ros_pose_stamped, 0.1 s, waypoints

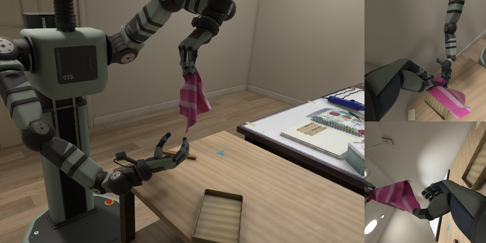R 555 110 160, -27 72 64, 90 42 -10, 39, tips 12 13 104, 18 65 105, 3 65 105, -10 66 102. L 531 160 352, -1 -2 -100, -9 100 -2, 0, tips 14 -29 105, 21 -40 105, 5 -43 106, -11 -38 102. Camera 1144 -387 544, -69 61 -39, 64 76 5
right_pose: {position: {x: 0.5552, y: 0.1098, z: 0.1600}, orientation: {x: -0.264, y: -0.333, z: -0.468, w: 0.775}}
right_gripper: {position: 0.0392}
right_thumb: {thumb_x: 0.0123, thumb_y: 0.0133, thumb_z: 0.1043}
right_index: {index_x: 0.0176, index_y: 0.0652, index_z: 0.1055}
right_middle: {middle_x: 0.0034, middle_y: 0.0650, middle_z: 0.1051}
right_ring: {ring_x: -0.0104, ring_y: 0.0663, ring_z: 0.1023}
left_pose: {position: {x: 0.5313, y: 0.1599, z: 0.3516}, orientation: {x: 0.046, y: -0.999, z: 0.009, w: 0.007}}
left_gripper: {position: 0.0000}
left_thumb: {thumb_x: 0.0135, thumb_y: -0.0290, thumb_z: 0.1053}
left_index: {index_x: 0.0208, index_y: -0.0395, index_z: 0.1047}
left_middle: {middle_x: 0.0053, middle_y: -0.0427, middle_z: 0.1064}
left_ring: {ring_x: -0.0105, ring_y: -0.0382, ring_z: 0.1022}

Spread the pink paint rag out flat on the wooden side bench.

right_pose: {position: {x: 0.5558, y: 0.1102, z: 0.1596}, orientation: {x: -0.264, y: -0.333, z: -0.468, w: 0.775}}
right_gripper: {position: 0.0396}
right_thumb: {thumb_x: 0.0125, thumb_y: 0.0130, thumb_z: 0.1043}
right_index: {index_x: 0.0176, index_y: 0.0654, index_z: 0.1055}
right_middle: {middle_x: 0.0034, middle_y: 0.0652, middle_z: 0.1051}
right_ring: {ring_x: -0.0104, ring_y: 0.0661, ring_z: 0.1023}
left_pose: {position: {x: 0.5315, y: 0.1599, z: 0.3521}, orientation: {x: 0.048, y: -0.999, z: 0.010, w: 0.007}}
left_thumb: {thumb_x: 0.0150, thumb_y: -0.0530, thumb_z: 0.0953}
left_index: {index_x: 0.0158, index_y: -0.0288, index_z: 0.0997}
left_middle: {middle_x: 0.0044, middle_y: -0.0343, middle_z: 0.1020}
left_ring: {ring_x: -0.0104, ring_y: -0.0386, ring_z: 0.1021}
